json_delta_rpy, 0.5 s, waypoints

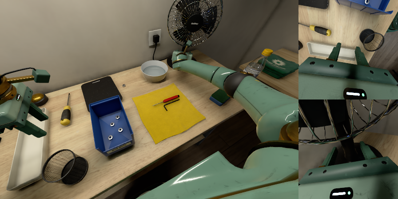R 710 -544 76, 71 -68 -21, -69 -72 0, 70. L 418 180 162, 1 0 -100, -100 0 -1, 45. Base. Head -25 50. Camera 149 -33 456, 58 -27 -77, -42 -91 0

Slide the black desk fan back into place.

{"right": {"position": {"x": 0.7, "y": -0.4, "z": -0.4}, "rotation": {"roll": -0.3, "pitch": -0.3, "yaw": -0.2}, "grip": 0.00}, "left": {"position": {"x": -0.1, "y": 0.0, "z": 0.0}}}
